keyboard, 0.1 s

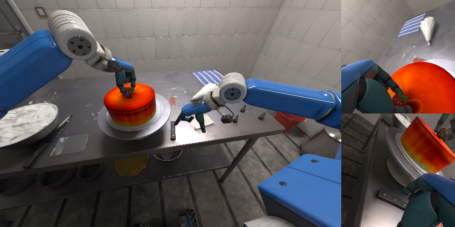R 77 387 338, 0 100 0, -95 0 33, 72, tips 15 -12 123, 15 106 124, 6 43 74. L -155 253 399, 0 100 1, -34 1 -94, 12, tips 16 -28 124, 16 -66 125, 7 -45 63. Base. Camera 1301, 0 68 73, 100 0 0

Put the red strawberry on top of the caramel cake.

R> x1 L> x12 thumb 0 4 1 index -1 -4 1
